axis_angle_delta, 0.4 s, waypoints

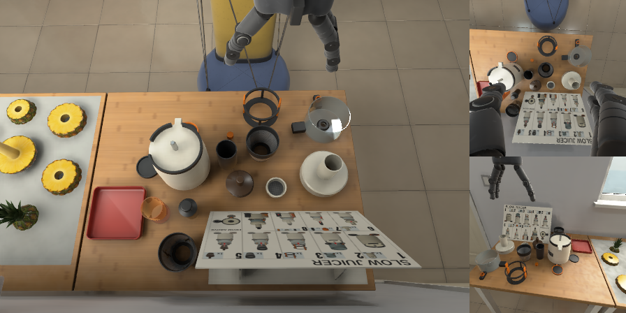R 691 58 421, 0 0 -100, 0 100 0, 152, tips 0 -92 177, 15 90 178, -15 90 178. Base. Camera 1046 -14 855, -35 -2 -94, -1 100 -2

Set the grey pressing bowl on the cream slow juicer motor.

position: -2.4 5.9 -7.7; rotation: 0.21 -0.08 -0.98 1.2; thumb: 0.0 0.1 0.0; index: 0.0 -0.1 0.0; middle: 0.0 -0.1 0.0
